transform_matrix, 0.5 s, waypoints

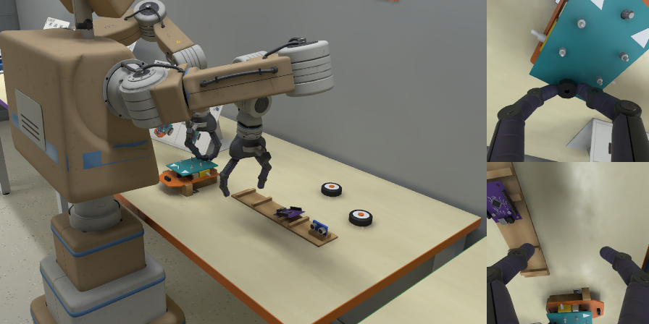R 298 -237 105, 2 14 -99, -98 17 0, 80, tips 0 -49 146, 0 48 147. L 373 47 82, 17 12 -98, -59 81 0, 20, tips 0 18 145, 0 -19 146. Base. Camera -373 -1062 613, 58 72 -38, 78 -63 1
right matrix: -0.173 -0.985 0.022 0.298 -0.975 0.174 0.136 -0.237 -0.138 0.002 -0.990 0.105; gripper: 0.080; thumb: 0.000 -0.049 0.146; index: 0.000 0.048 0.147
left matrix: -0.789 -0.590 0.171 0.373 -0.578 0.807 0.119 0.047 -0.208 -0.005 -0.978 0.082; gripper: 0.020; thumb: 0.000 0.018 0.145; index: 0.000 -0.019 0.146
base: 0.000 0.000 0.000

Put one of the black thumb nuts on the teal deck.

right matrix: -0.167 -0.986 0.026 0.298 -0.976 0.169 0.136 -0.237 -0.139 -0.003 -0.990 0.105
left matrix: -0.789 -0.590 0.170 0.373 -0.578 0.807 0.118 0.047 -0.207 -0.005 -0.978 0.081; gripper: 0.029; thumb: 0.000 0.023 0.146; index: 0.000 -0.023 0.146
